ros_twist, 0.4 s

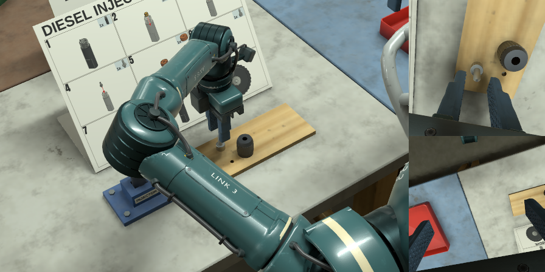R 327 -131 367, 0 0 -100, 0 100 0, 110. L 504 153 62, 0 0 -100, -100 -7 0, 27. Base. Camera -317 545 978, 64 -28 -71, -47 -88 -7

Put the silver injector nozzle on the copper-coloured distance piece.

right_twist: {linear: {x: 0.000, y: 0.000, z: 0.000}, angular: {x: 0.00, y: 0.00, z: 0.00}}
right_gripper: {position: 0.110}
left_twist: {linear: {x: 0.000, y: 0.000, z: -0.049}, angular: {x: 0.00, y: 0.00, z: 0.00}}
left_gripper: {position: 0.027}
cmd_vel: {linear: {x: 0.000, y: 0.000}, angular: {z: 0.000}}
